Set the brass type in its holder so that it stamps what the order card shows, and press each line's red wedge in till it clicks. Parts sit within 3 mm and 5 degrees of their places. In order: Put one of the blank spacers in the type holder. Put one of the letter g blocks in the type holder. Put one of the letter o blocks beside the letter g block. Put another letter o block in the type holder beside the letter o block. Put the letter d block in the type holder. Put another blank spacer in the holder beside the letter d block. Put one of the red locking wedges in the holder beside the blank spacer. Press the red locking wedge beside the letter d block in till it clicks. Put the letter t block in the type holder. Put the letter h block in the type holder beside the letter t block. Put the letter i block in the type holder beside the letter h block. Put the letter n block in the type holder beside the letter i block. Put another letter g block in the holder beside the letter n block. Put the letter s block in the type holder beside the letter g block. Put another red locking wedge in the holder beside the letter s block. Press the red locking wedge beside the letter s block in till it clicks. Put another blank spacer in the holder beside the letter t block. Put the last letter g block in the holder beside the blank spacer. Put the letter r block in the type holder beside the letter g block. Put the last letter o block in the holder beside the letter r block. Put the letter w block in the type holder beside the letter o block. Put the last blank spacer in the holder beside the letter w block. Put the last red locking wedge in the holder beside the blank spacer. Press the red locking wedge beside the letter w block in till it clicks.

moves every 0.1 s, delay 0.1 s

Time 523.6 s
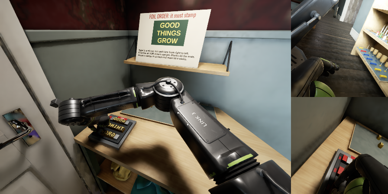C531 R440599347482598508538500593008t515531624i515563625m507544575r490540566l479539560e515544329 L421725168481557420404507527096t515512623i521394624m504394625r487393622l472396602e432635230 E474531

R502464499t500491500i499513500e503480496
R503454498498500501500i500501500e505475495
R508443498496500501500i500496500e510472495
R514437497494499502500e517469495
R524438494489498503500e528466495
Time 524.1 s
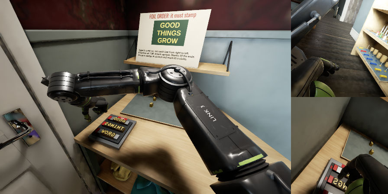C531 R443573346480598502537505593022t515522624i515573625m507544575r490540566l479539560e520530327 L421725168481557420404507527096t515512623i521394624m504394625r487393622l472396602e432635230 E474531

R532446490484497505500e537467495
R542467487479497506500e548482502
R547489485477497507500e554502509
R543501487478497506500
R535503489481497505500
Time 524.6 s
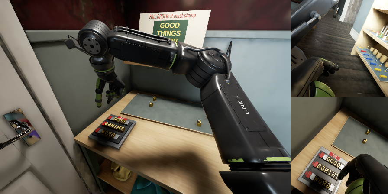C531 R463558338470590467530541586022t515522624i515573625m507544575r490540566l479539560e544524328 L420725168481556420404506527096t515512623i521394624m504394625r487393622l472396602e432635230 E474531

R525500492486498504500
R516497494491499502500
R507497496
R502499498498500500500
hold
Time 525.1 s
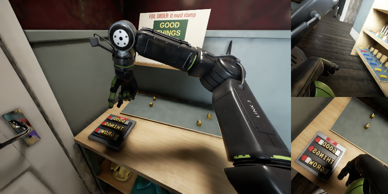C531 R470557334467582454526555579022t515522624i515573625m507544575r490540566l479539560e552528330 L421725168481557420404507527096t515512623i521394624m504394625r487393622l472396602e432635230 E474531

hold
hold
hold
hold
hold
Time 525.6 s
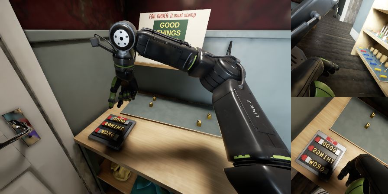C531 R470557334467582454526555579022t515522624i515573625m507544575r490540566l479539560e552528330 L421725168481557420404507527096t515512623i521394624m504394625r487393622l472396602e432635230 E474531

hold
hold
hold
hold
hold
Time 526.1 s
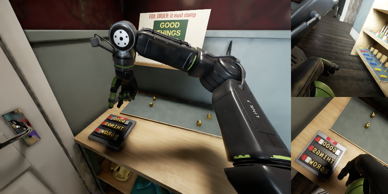C531 R470558334467582454526555579022t515522624i515573625m507544575r490540566l479539560e552528330 L421725168481557420404507527096t515512623i521394624m504394625r487393622l472396602e432635230 E474531

done
